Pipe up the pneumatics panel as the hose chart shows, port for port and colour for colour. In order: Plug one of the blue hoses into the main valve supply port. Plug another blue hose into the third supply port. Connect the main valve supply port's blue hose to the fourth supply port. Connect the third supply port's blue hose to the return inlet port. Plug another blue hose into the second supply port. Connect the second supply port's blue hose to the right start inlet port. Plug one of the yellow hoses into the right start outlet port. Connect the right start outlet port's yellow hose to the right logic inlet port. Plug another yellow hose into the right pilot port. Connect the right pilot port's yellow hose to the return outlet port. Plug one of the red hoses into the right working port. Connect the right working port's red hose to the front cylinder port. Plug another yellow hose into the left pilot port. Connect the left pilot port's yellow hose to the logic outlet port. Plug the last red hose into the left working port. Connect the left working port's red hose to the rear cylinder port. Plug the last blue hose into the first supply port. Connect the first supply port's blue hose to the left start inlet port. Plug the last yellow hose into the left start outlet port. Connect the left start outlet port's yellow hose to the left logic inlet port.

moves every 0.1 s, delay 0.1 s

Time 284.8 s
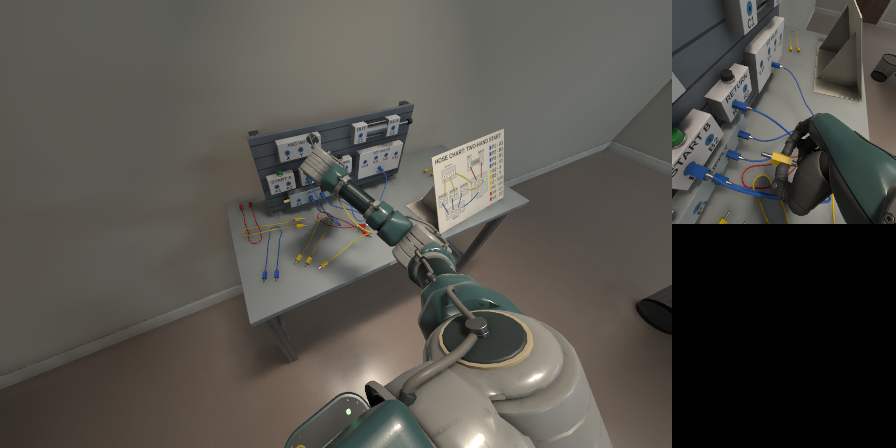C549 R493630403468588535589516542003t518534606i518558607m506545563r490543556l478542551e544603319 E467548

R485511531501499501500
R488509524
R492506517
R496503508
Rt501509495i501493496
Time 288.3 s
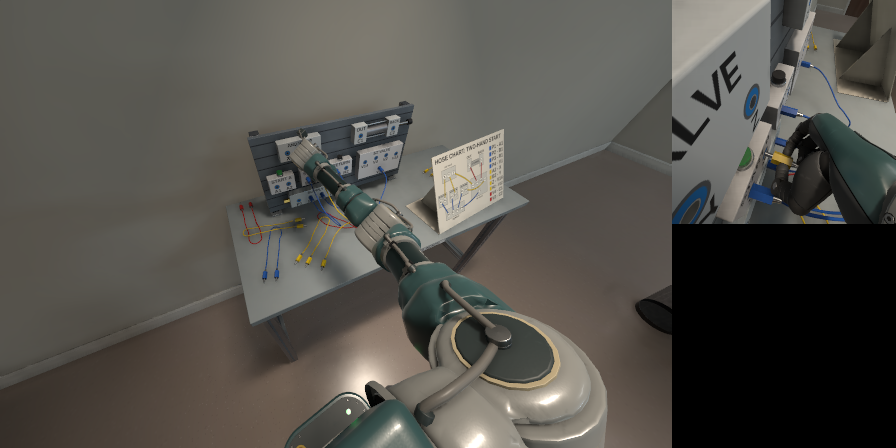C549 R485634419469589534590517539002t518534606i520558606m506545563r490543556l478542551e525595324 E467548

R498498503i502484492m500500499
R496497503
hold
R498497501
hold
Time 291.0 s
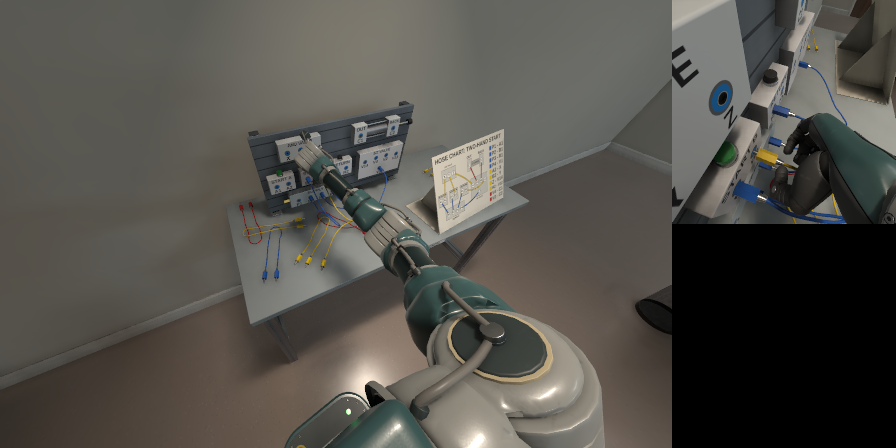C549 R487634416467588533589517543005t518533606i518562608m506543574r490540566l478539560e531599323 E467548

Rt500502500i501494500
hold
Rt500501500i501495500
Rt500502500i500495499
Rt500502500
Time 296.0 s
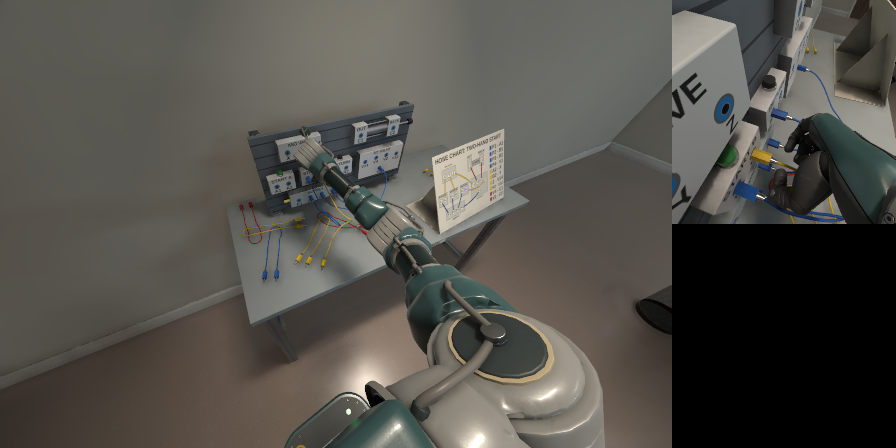C549 R488629414467588534589517543013t517527606i517567608m506544574r490540566l479540559e534598323 E467548

R502489493
hold
hold
hold
hold
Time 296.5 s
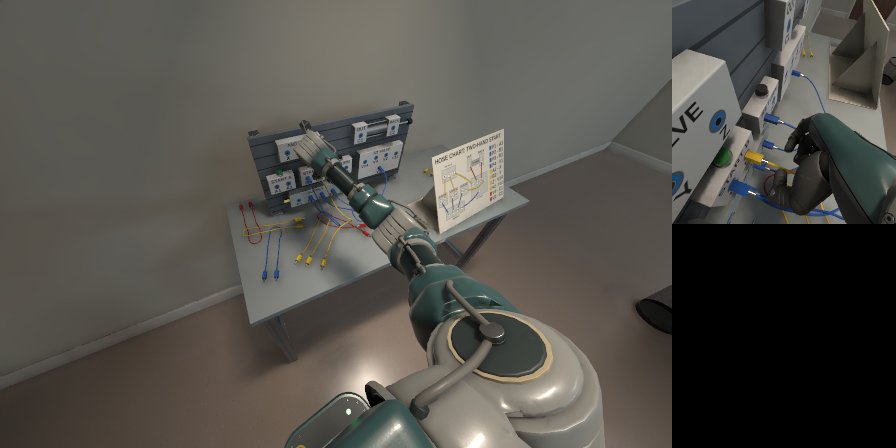C549 R489625412467589533589517543013t517527606i517567608m506544574r490540566l479540559e535597323 E467548

hold
R499499499
hold
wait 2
R507498484500498499500t500498500i500502500
R514496469500496499500
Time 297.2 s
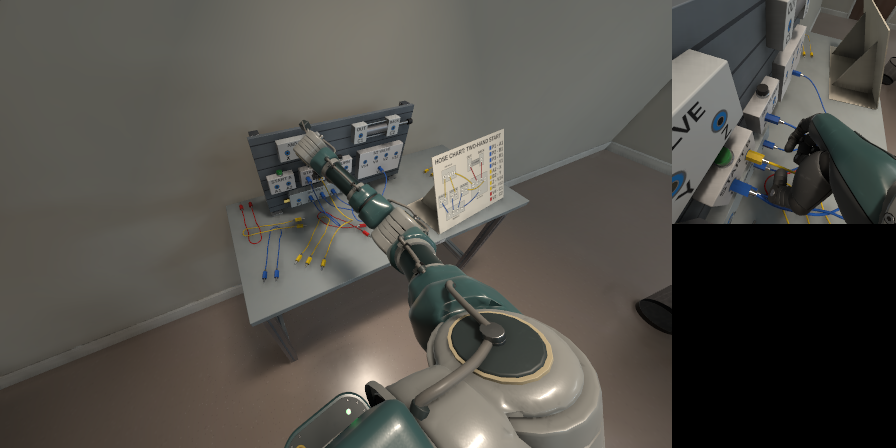C549 R489625412467589533589516543013t517527606i517567608m506544574r490540566l479540559e535597323 E467548

R521495456500495499500
R523495449500493498500e548512482
R523498444500489498500e555508478
R523500442500484498500e559503474
R522504441500480498500e562497471
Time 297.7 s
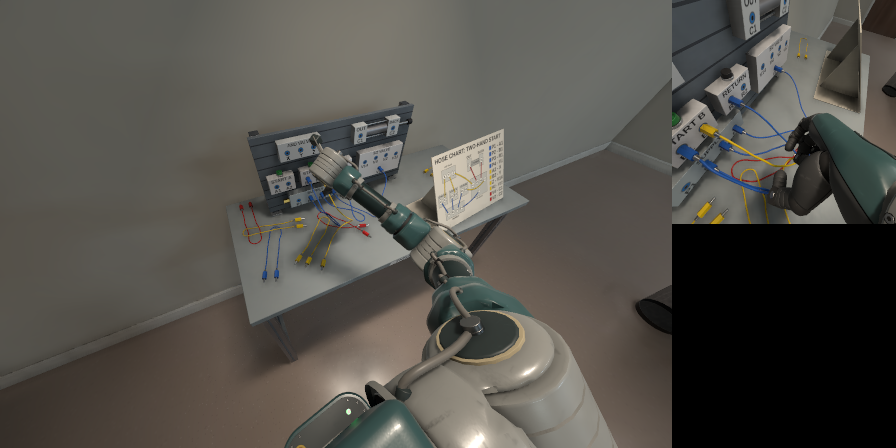C549 R501624384465589528580513558016t517525606i517569608m506544574r490540566l479540559e563604312 E467548

R519506443500475498500e564487469
R513505452500469498500e561475472
R506503463500465497500e554464477
R499502474501463498500
R494501482502462498500
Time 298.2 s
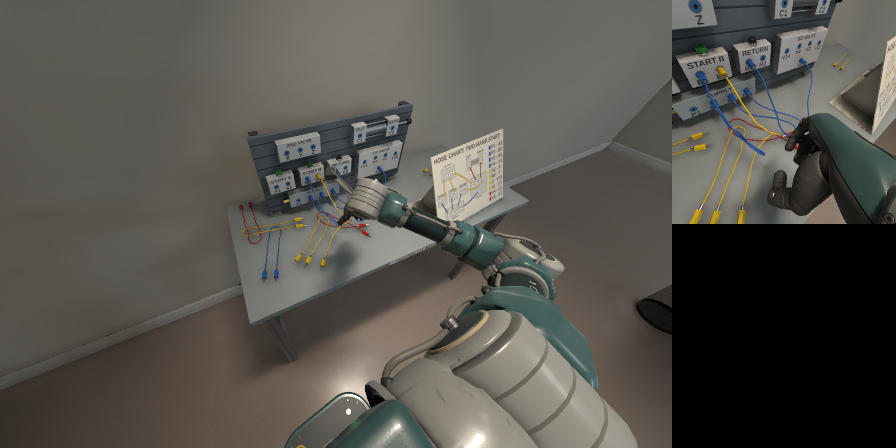C549 R507627362459591507538510592016t517525606i517569608m506544574r490540566l479540559e591592300 E467548

R492500489502461499500
R490500493502461499500
R489503495502462499500
R489509496502462500500
R490518496503463501500
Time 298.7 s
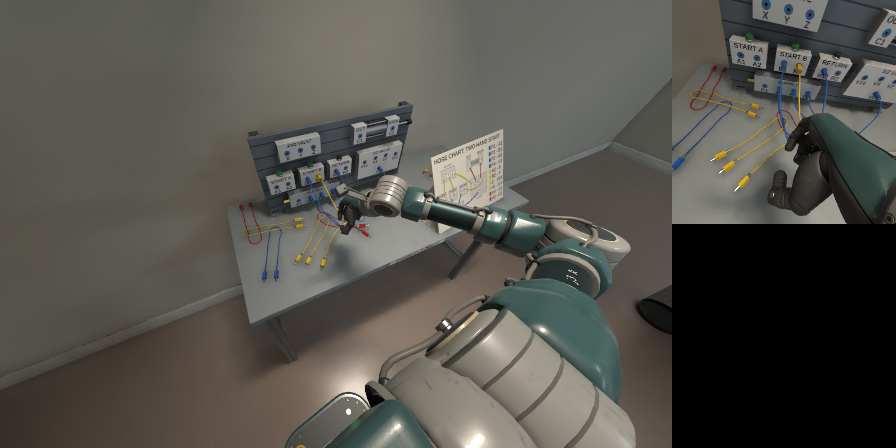C549 R503629357464592485477507597016t517525606i517569608m506544574r490540566l479540559e598579299 E467548

R490529496503464501500
R491542496503469501500
R492551496502475502500
R494551496502480501500
R496546496502484501500
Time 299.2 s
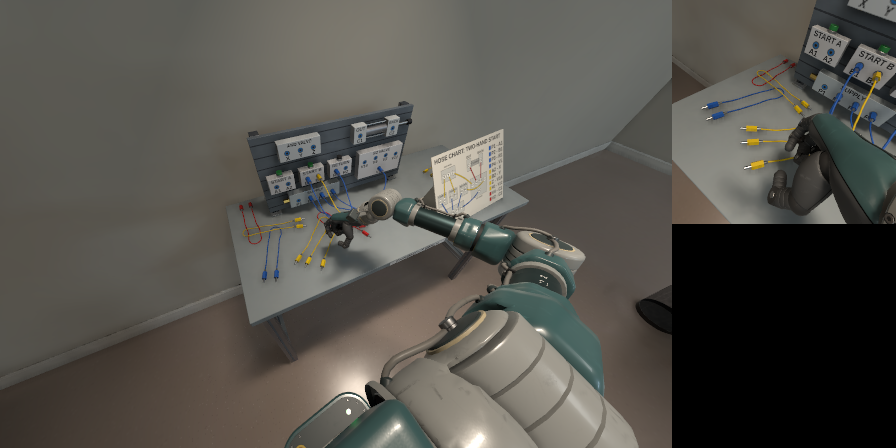C549 R499651355476592470427504568016t517525606i517569608m506544574r490540566l479540559e590593301 E467548

R497538497503487501500
R499530497503490501500
R499517498502494500500
hold
R500499499500500500500
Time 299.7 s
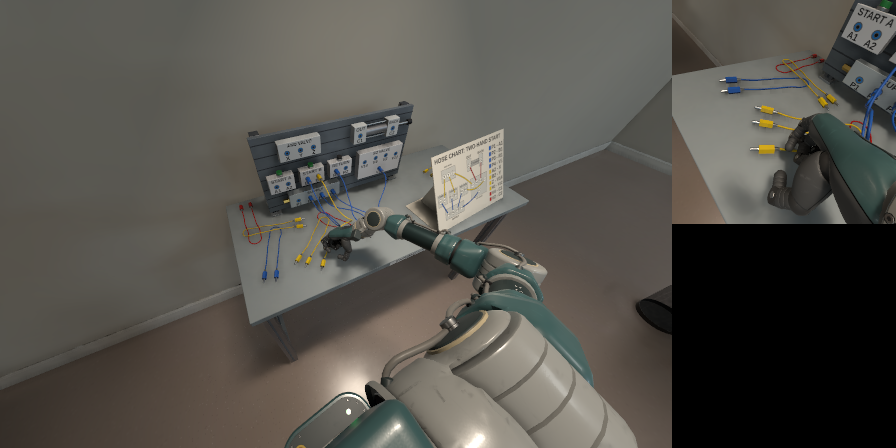C549 R498665354480593469417501556016t517525606i517569608m506544574r490540566l479540559e584601300 E467548

hold
R500499499
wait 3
R499500499
hold
hold
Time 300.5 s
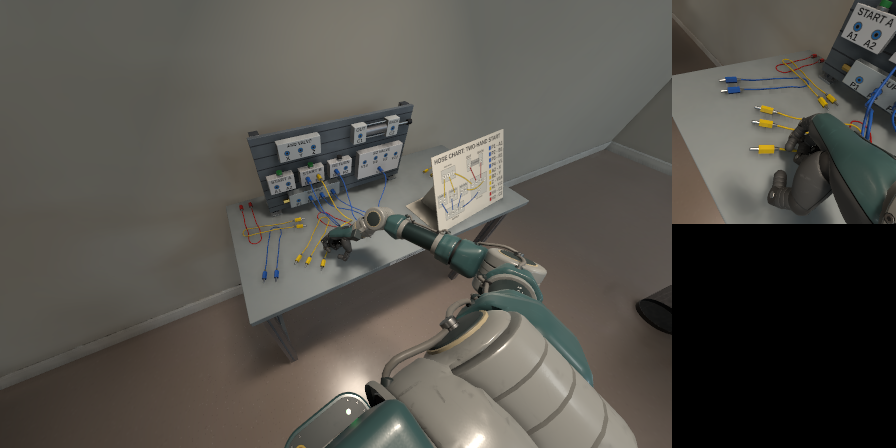C549 R498665354480593469417501556016t517525606i517569608m506544574r490540566l479540559e584602300 E467548

hold
R490504496500498500500
R480510493500495500500
R475513492500494500500
R477513494501495500500
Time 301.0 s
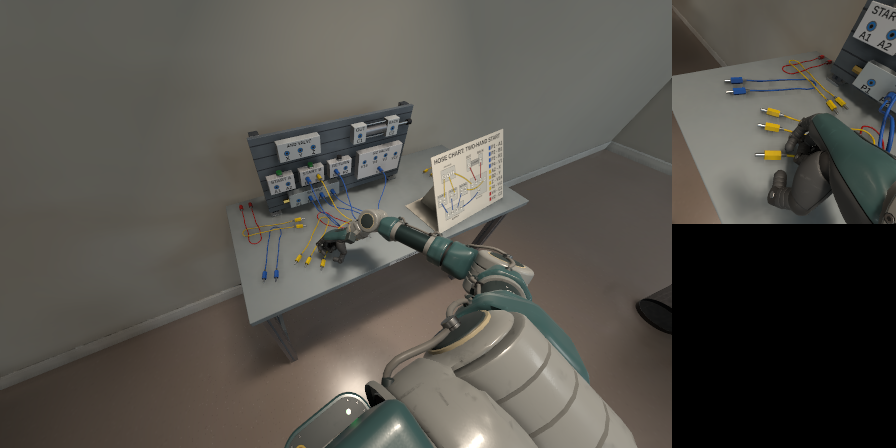C549 R491668352482593467414501551016t517525606i517569608m506544574r490540566l479540559e579606301 E467548

R486512495
R496511497
R502508498
R502505498
R501503498
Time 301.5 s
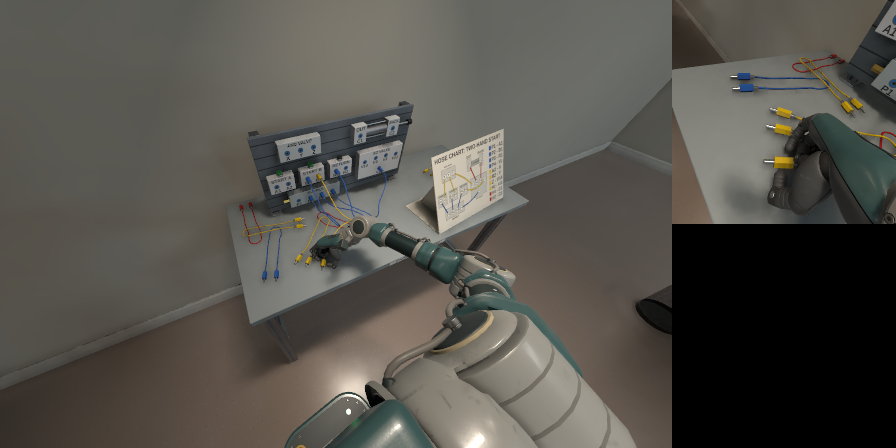C549 R489674351482593468413501549016t517525606i517569608m506544574r490540566l479540559e575609301 E467548

R500504499
R498504500
R497504500
R498503500
R499502499t499500500
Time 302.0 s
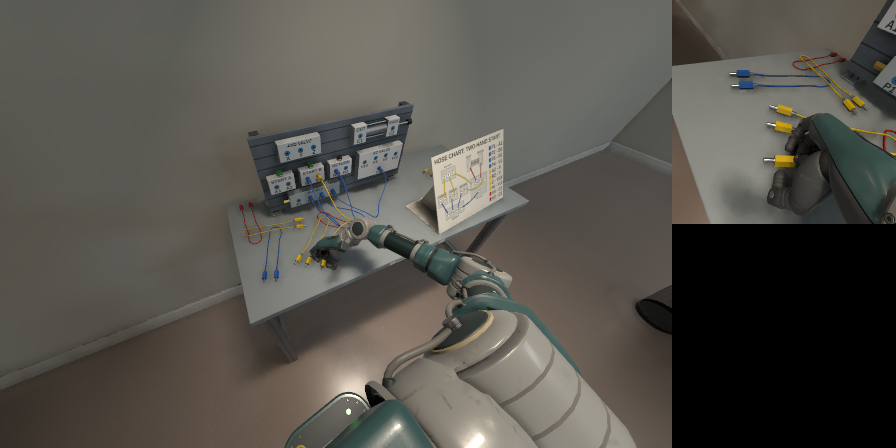C549 R488675352482593468413500549016t518525606i517568608m506544574r490540566l479540559e574610301 E467548

hold
hold
Rt499505500i500495500
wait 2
Ri501495500
hold
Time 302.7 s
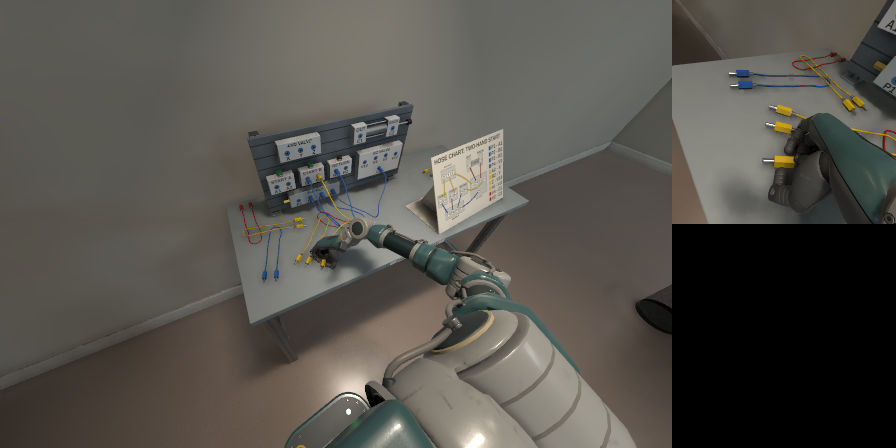C549 R488675352482593468413500549010t518529606i518564607m506544574r490540566l479540559e574610301 E467548

Rt500502500i501495500
Rt500503500i500495500
Ri499500500
Rt500502499i500497498m500500499r500501499
Rt500506497i501494496m500500497r500500497l500500498
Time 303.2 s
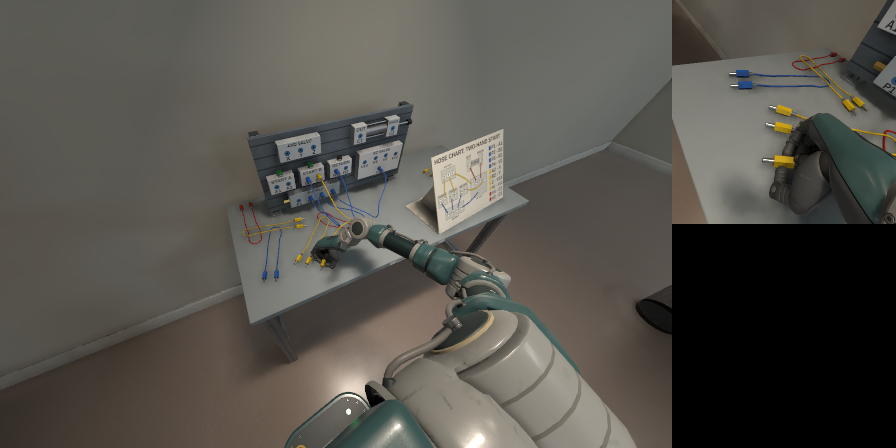C549 R488675352482593468413500549006t518531606i518560608m506544574r490540566l479540559e574610301 E467548

Rt501509496i502490495
Rm500500497r500500497l500500497
Rt500509496i502490496m500500497r500500497
Rt500510496m500500497r500500497l501501498
Rm500500497r500500497l501501498
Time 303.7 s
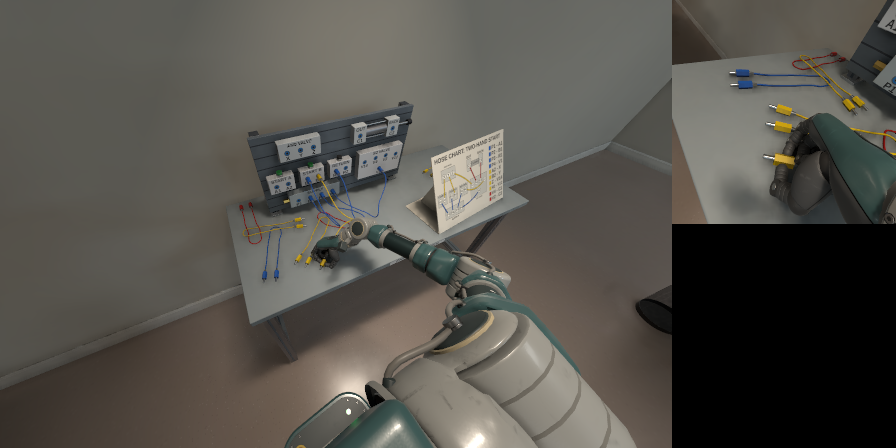C549 R488676352482593468413500549003t519533606i519558606m506544570r490540562l479540556e574610301 E467548

Rm500500497r500500497l500501498
hold
R500498497500501500500m500500497r500501498l500500498
R502488494499503500500
R503475491499506499500t500509495i501492497m500501498r499501498l500501498
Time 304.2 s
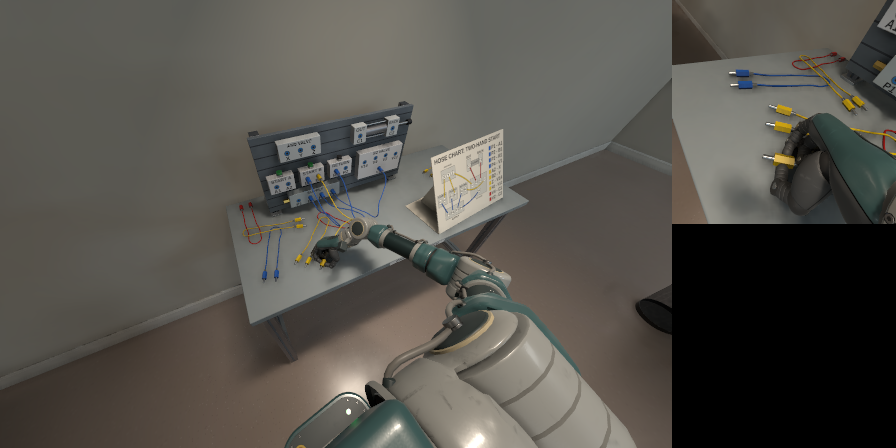C549 R488675351482593468414501550003t518533607i519558606m506544565r491540558l479541553e575609300 E467548

R504461492500510499500t500505497i500495499m500501498r499501498
R504451494499513500500t500504497i500496499
R504443498499516500500t500505496r500502499
R503439501499519499500t500506496i501494497
R502437502499522499500t500507495i501492496
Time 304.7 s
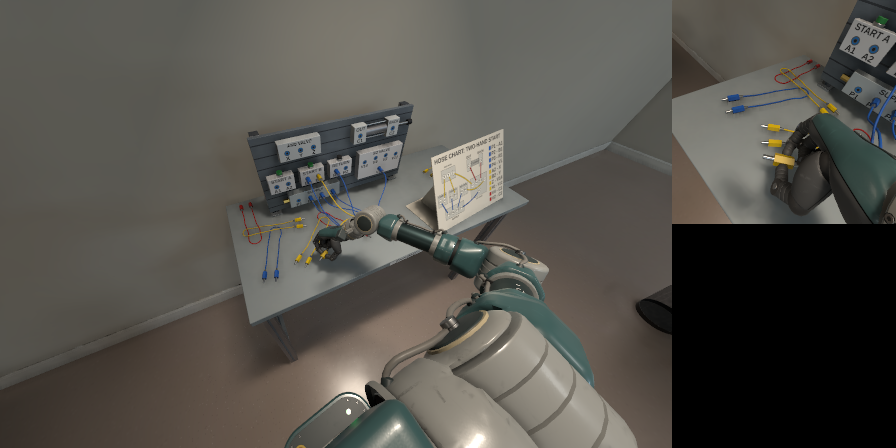C549 R490651350476593472427502569003t518533606i518558607m506545563r490542556l478542551e588595301 E467548

R503440502499526500500t500508495i502491496
R505448501498532500500t500509495
R506457501498536500500i502491496
R507465502498538500500
R507472502499539500500
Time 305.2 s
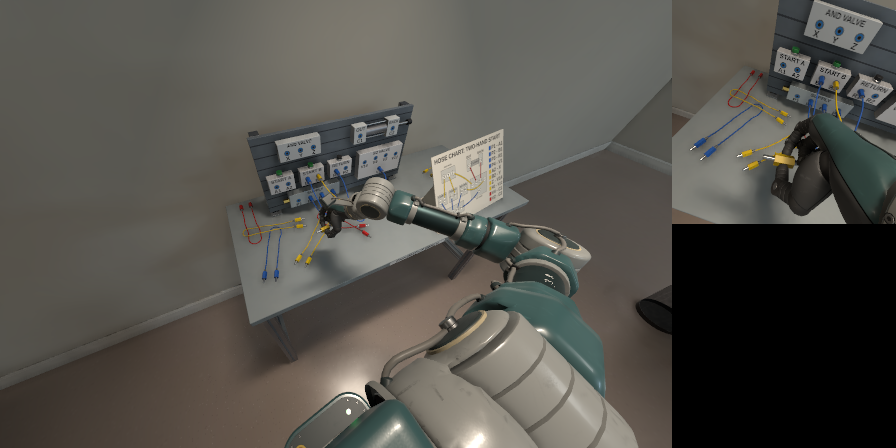C549 R492624352465593487474503597003t518534606i519558607m506545563r490543556l478542551e592588302 E467548

R506477503499539500500
R504478504499538501500
R503478507498538501500
R501479510498536500500
R497482513498529500500
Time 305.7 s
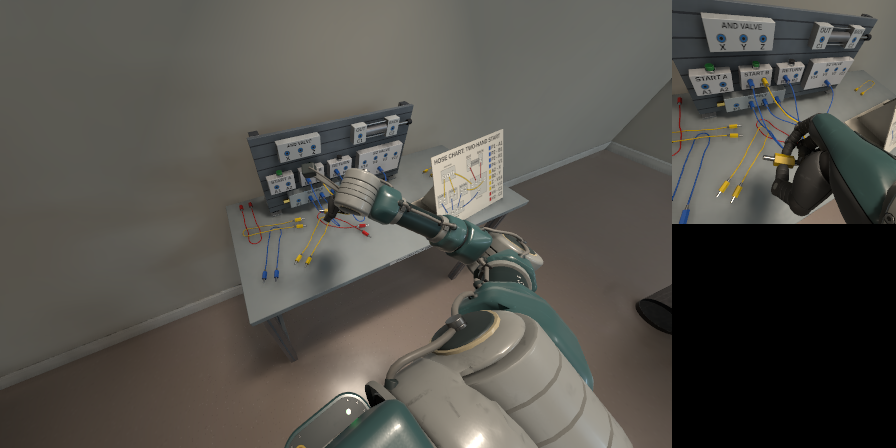C549 R495612356461592510536505593003t517534606i520558607m506545563r490543556l478542551e579597308 E467548

R494484515499522500500e467495523
R493485515499519499500e484467529
R491483522499519499500t501508495i500493497e490446534
R488480533499520500500t501507496i500494498e484445532
R484480542499519501500t502508495i501493497e472454527
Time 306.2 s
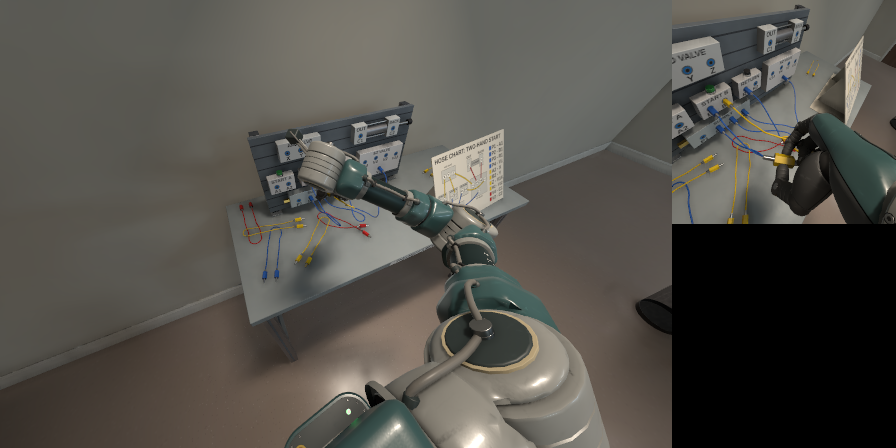C549 R493603365469592524572506569003t517534606i519558607m506545563r490543556l478542551e564588322 E467548

R478486549500516501500t501509494i501491496e462473520
R476494552500513501500e456489514
R475504550500509501500t501511494i502489496e457497509
R478510544501505501500e461499506
R481512537501502500500e467498503
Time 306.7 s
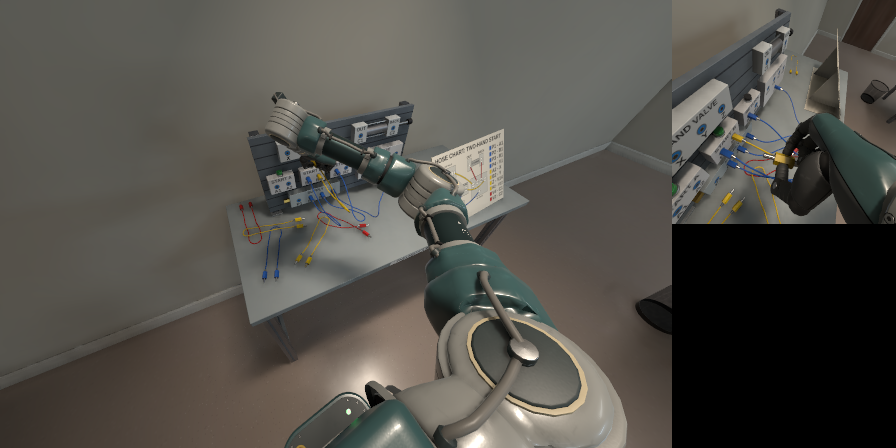C549 R482599394476592531589508546002t518534606i518558608m506545563r490543556l478542551e541574332 E467548

R484511531501501500500
R486509524
R490507516501500501500
R495504507
Ri501490495
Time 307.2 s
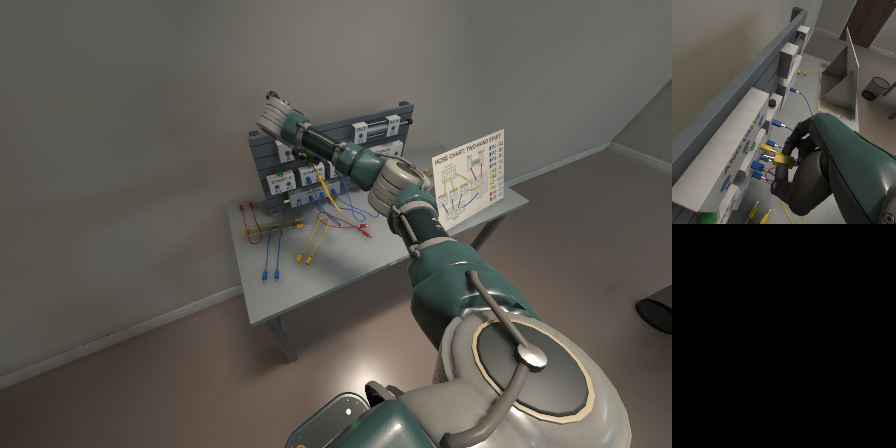C549 R475604408476592532590508544002t518534606i519558608m506545563r490543556l478542551e530573332 E467548

R499500498t500507496i500493497
Rt500505497i501495498
Ri501495498
hold
R498500502499504500500
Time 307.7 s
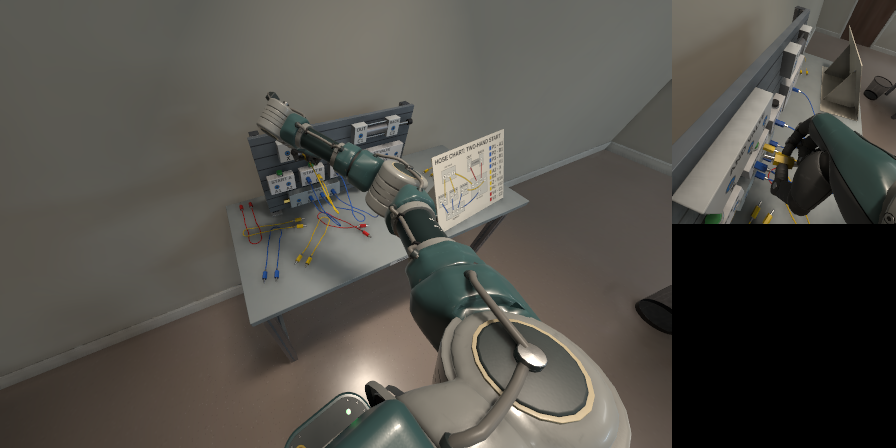C549 R475604408476591533589508544003t518534606i519558609m506545563r490543556l478542551e530573332 E467548

R495500507498511499500
R493500508498512499500
R494499505i501494497
R499499502
R501499501
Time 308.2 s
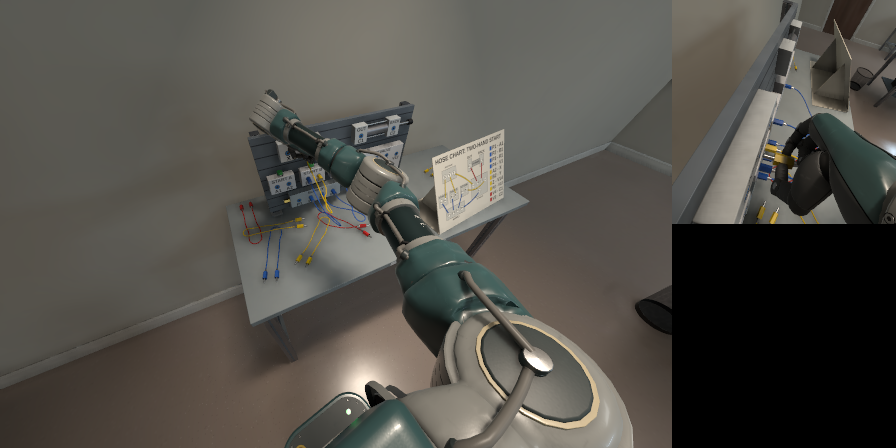C549 R473604412481592533594508532003t518533606i518558609m506545563r490543556l478542551e520570332 E467548

R500499501
hold
R498499500
R498499500
R498499500
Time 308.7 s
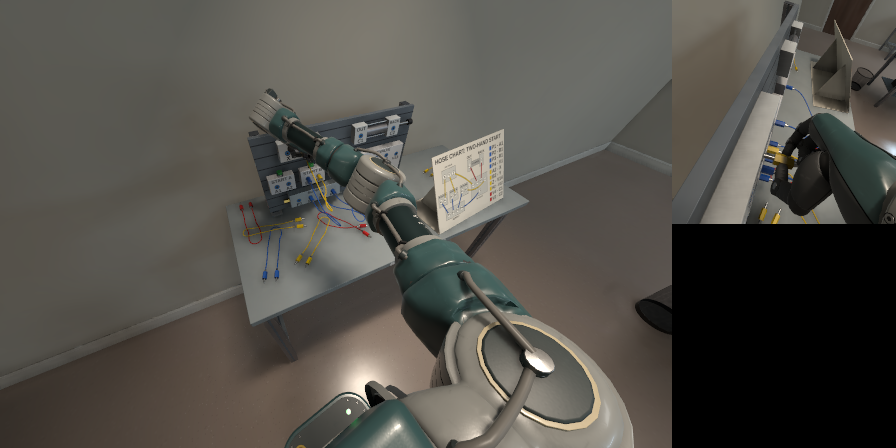C549 R473604413481592533594508532003t518533606i518558608m506545563r490543556l478542551e518570332 E467548

hold
hold
Rt499506497i501493497
Rt500507496i502492496
Rt500508496i502491496
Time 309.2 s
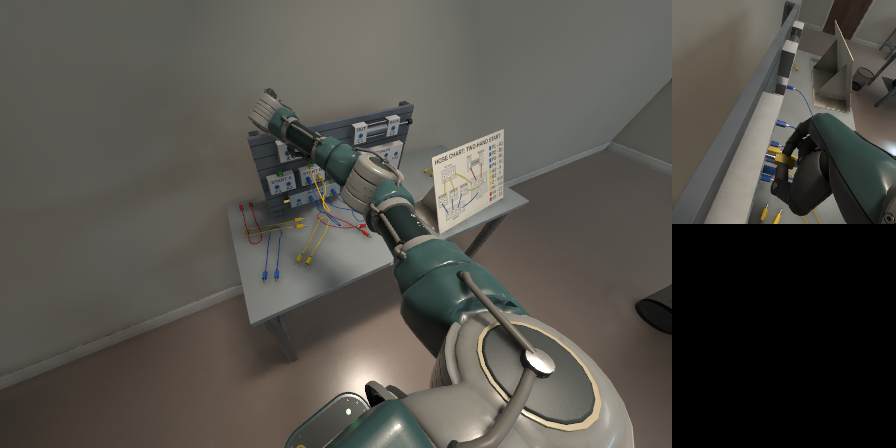C549 R472604413481592533594508532003t518534606i518558608m506545563r490543556l478542551e517570332 E467548

Ri501492496
R499498500t500510495i501490495
R498497501
R498497502t501509495
R497498502t502511494i502488494
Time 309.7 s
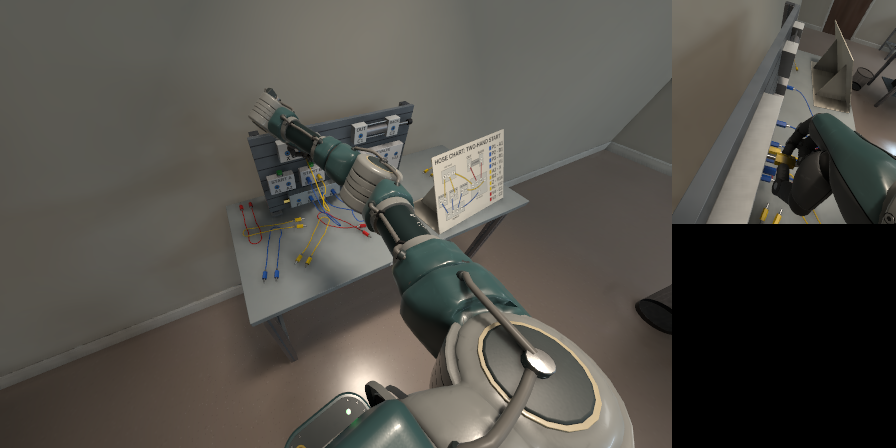C549 R472604414481592533594508532002t517534606i518558608m506545563r490543556l478542551e516569332 E467548

R497498503t503512494i503487493
Rt503514492i503485491
R498499501t503515491i504484490
Rt503517490i504482489
hold
